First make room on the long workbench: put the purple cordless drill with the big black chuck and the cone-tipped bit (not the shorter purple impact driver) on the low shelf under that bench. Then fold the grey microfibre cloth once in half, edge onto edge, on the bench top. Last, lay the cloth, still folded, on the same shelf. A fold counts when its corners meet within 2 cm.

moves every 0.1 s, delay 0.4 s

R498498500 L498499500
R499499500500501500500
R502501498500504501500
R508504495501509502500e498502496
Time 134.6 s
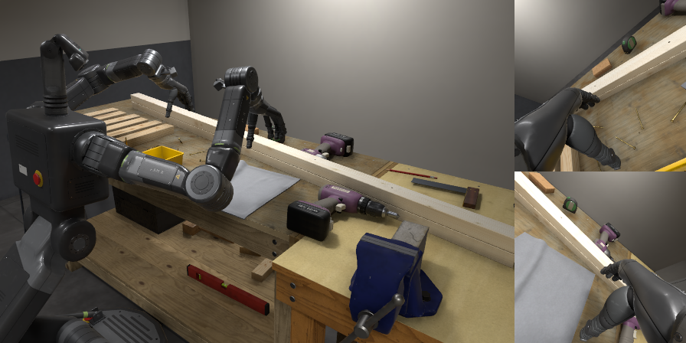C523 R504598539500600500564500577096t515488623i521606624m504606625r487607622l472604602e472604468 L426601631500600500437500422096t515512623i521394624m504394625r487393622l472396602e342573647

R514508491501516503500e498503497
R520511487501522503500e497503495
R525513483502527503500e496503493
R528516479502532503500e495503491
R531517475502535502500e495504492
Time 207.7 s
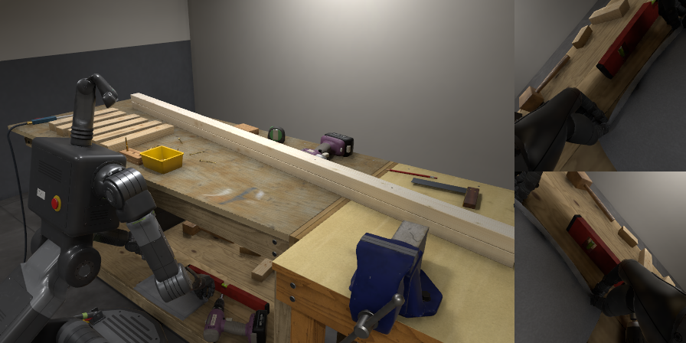C523 R441791594507599510532488594000t516537625i522552626m509551627r487547621l472549609e436701503 L390792634500600500414500449000t515460624i520446626m502451626r487453622l472451610e304704603

R495487493502497497500 L495487494507502488500
R494484493503497497500 L495485493508502485500
R493483493503497497500 L494484492509502484500
R494482493503497497500 L493483492509501484500
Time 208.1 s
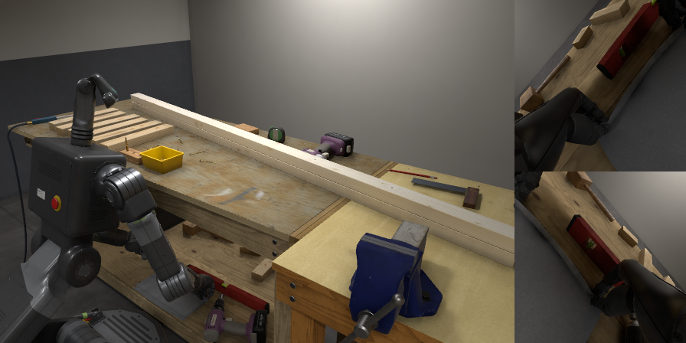C523 R441791593508599510532488594000t516537625i522552626m509551627r487547621l472549609e437701501 L389791633503600501414503449000t515460624i520446626m502451626r487453622l472451610e301704600

R494482492503497497500 L492484491509500485500
R492483491503497497500 L492484490510500485500
R491483491503497497500 L491485488510499485500
R491482490503497497500e502493484 L490485488510499485500
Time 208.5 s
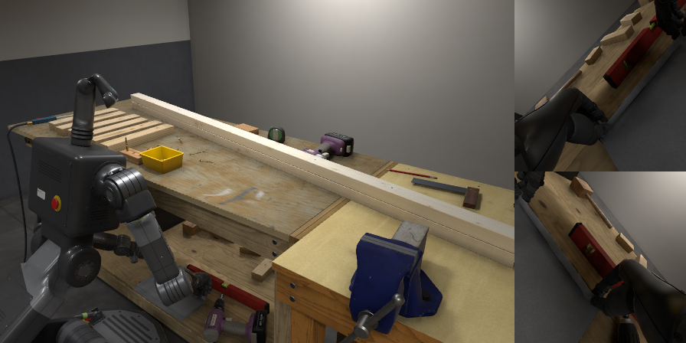C523 R438784591512598514527483595000t517537625i522552626m509551627r487547621l472549609e437699494 L388785631524596512416527454000t515460624i520446626m502451626r487453622l472451610e293704588

R492482489503497497500 L489485487510498485500
R492483490503496496500 L490485488510498485500
R491484490503496496500 L490486487510498485500
R492483490503497497500 L490486488510498485500
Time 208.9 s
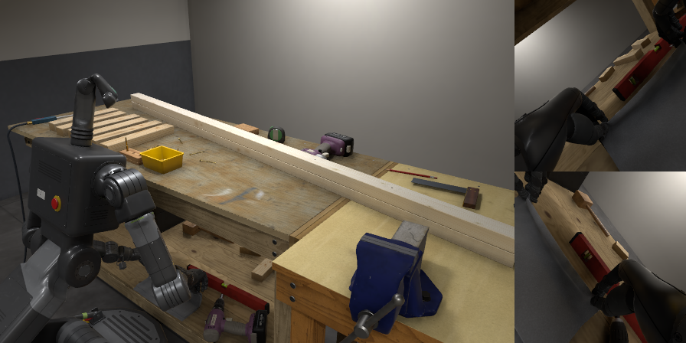C523 R435777587515597519522478595000t517537625i522552626m509551627r487547621l472549609e437697486 L385778627544586525424550458000t515460624i520446626m501450626r487453622l472451610e292702572

R493485491502498498500 L491488490509498487500t504469484
R494488494502498498500 L493491493506499490500
R497494497 L497494496503499495500
R499498499 L499498499
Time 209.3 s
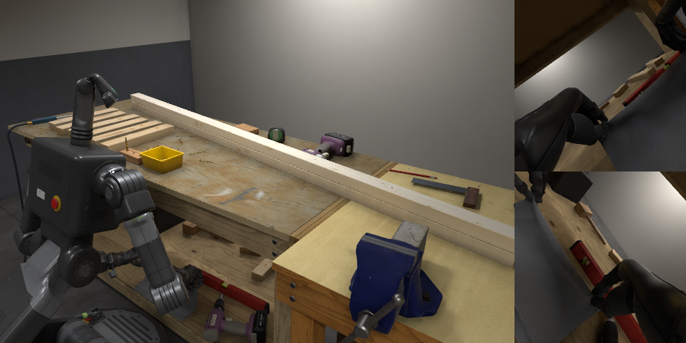C523 R432769583520595524515473595000t517537625i522552626m509551627r487547621l472549609e437694479 L381771622560571537438571466000t515459624i520446627m501450626r487453622l472451610e294701562

hold
hold
hold
hold
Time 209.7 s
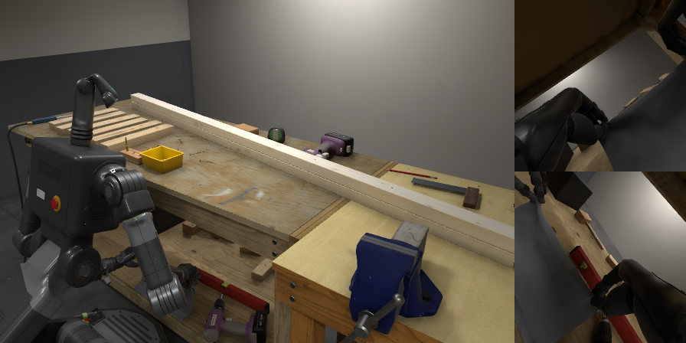C523 R430765581521594527513470595000t517537625i522552626m509551627r487547621l472549609e436692477 L379767620567560544448580470000t515459624i520445627m501450627r487453622l472451610e295701560

L501500501
R501500500 L502500501
L501500501
hold
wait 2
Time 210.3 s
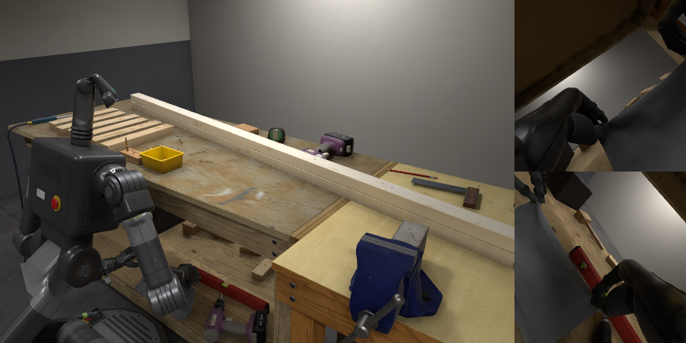C523 R430766580521594527513470595000t517537625i522552626m509551627r487547621l472549609e436692477 L379767620567560544448580470000t515459624i520445627m501450627r487453622l472451610e295701561

R501507503 L502506502
R503514505 L504513505
R506520507 L506520508
R508523509 L507523510499501501500
R508524511499500500500e494511518 L509524511498501503500
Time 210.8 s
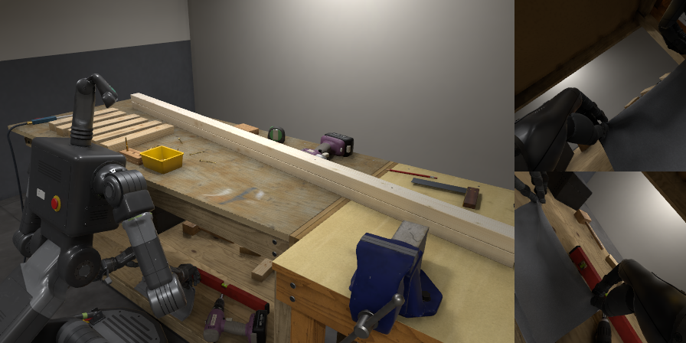C523 R431766580521594527513470595000t517537625i522552626m509551627r487547621l472549609e436693477 L379768620567560544448580470000t515459624i520445627m501450627r487453622l472451610e296701561

R509524513499501501500e496510520 L510523513497501505500
R510522514499502502500 L511521514495502507500
R511520513499502502500 L511518515494502509500
R511517512498502502500 L511515514493502511500
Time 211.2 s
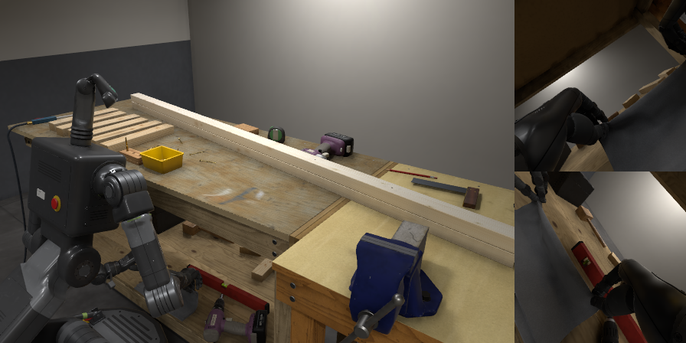C523 R433775584521594527513470595000t517537625i522552626m509551627r487547621l472549609e432697483 L382776624567561543447579470000t515459624i520445627m501450627r487453622l472451610e304705569

R509515511497503503500 L511513512492502512500
R508512511497503503500 L509510511491501513500
R507511509497503503500 L509508510490501514500
R506509508498503502500 L507506509492501513500
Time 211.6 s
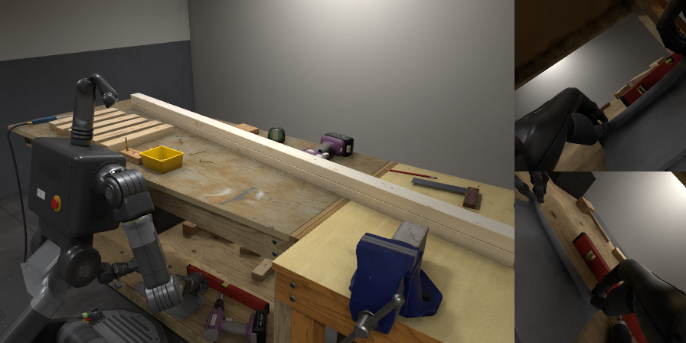C523 R437785589519595524516473595000t517537625i522552626m509551627r487547621l472549609e431701491 L386786629560571537438571466000t515459624i520445627m501450626r487453622l472451610e308707577

R505507506498502502500 L505505507494501510500
L502503504
L501500502499500502500
R501501499
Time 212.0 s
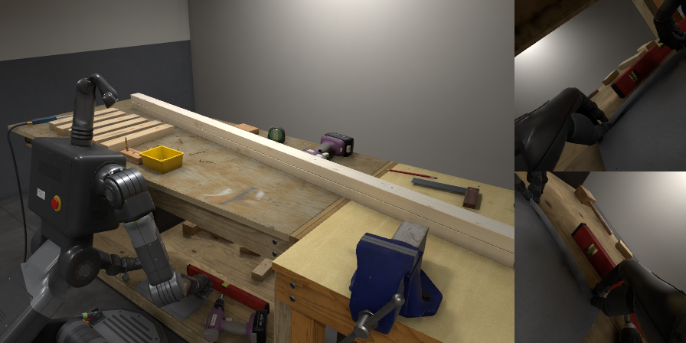C523 R441790593516597520521477595000t517537625i522552626m509551627r487547621l472549609e432702499 L390790633546585525425553460000t515459624i520446627m501450626r487453622l472451610e307707582

hold
R500500499 L499500499500500499500
R498495497501500499500 L497496497502500496500
R496490494501499498500 L495491494504499492500
